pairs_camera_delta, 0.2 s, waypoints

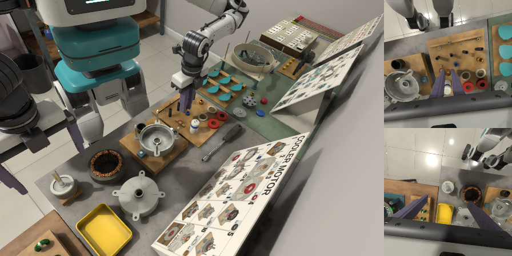R -321 91 502, -13 63 76, 64 -54 56, 128. L -24 -79 822, -13 63 77, 68 -51 53, 19. Base. Camera 654, 13 -63 -76

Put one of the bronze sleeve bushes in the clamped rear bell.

R: position x=+0 y=+0 z=+0 rotation rx=+0.0 ry=+0.0 rz=+0.0 | L: position x=-25 y=+21 z=-40 rotation rx=-0.4 ry=-0.1 rz=+0.0 grip=-8 | base forward=+0 left=+0 turn_left=+0.0
